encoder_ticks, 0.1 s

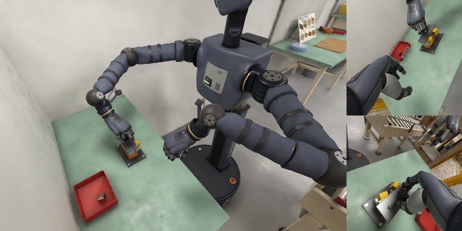R joints 89 29 -97 70 128 -72 -79, 562 -93 121, 0 0 -100, -37 93 0, 24, tips 15 26 124, 24 63 125, 6 65 125, -10 43 56, -22 41 51. L joints 82 61 -74 128 71 -69 35, 466 166 202, 0 0 -100, -84 54 0, 22, tips 15 -21 124, 16 -73 125, 7 -43 74, -10 -40 66, -22 -39 59. Torso joints 725. Base. Camera 688 466 737, -43 -60 -68, -81 59 -1
3060,2381,940,2845,3508,1225,1147,24,15,26,124,24,63,125,6,65,125,-10,43,56,-22,41,51,2976,2747,1209,3504,2859,1266,2450,22,15,-21,124,16,-73,125,7,-43,74,-10,-40,66,-22,-39,59,725,0,0,2048

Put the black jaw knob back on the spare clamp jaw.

3079,2424,911,2921,3490,1335,1283,8,17,45,119,22,53,123,6,57,122,-11,43,56,-21,41,51,2976,2750,1210,3504,2861,1267,2448,22,15,-21,124,16,-73,125,7,-44,73,-10,-41,65,-21,-39,58,725,0,0,2048
